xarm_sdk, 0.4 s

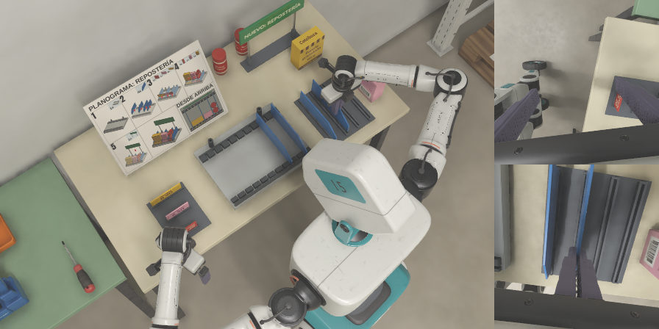R 433 -391 78, 0 0 -100, -14 -99 0, 3. L 350 331 198, 0 0 -100, 99 16 0, 128. Base. Camera -87 448 1852, 30 -25 -92, -69 -72 -3
right.set_servo_cartesian([432.5, -391.2, 77.8, -180.0, -0.1, -8.2])
right.set_gripper_position(21)
left.set_servo_cartesian([349.6, 330.6, 197.6, -180.0, 0.0, 99.1])
left.set_gripper_position(850)
base.move(0.0, 0.0, 0.0)

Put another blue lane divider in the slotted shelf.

right.set_servo_cartesian([440.7, -347.6, 148.3, -180.0, 0.0, -8.3])
right.set_gripper_position(1)
left.set_servo_cartesian([349.5, 330.7, 197.6, -180.0, 0.0, 99.1])
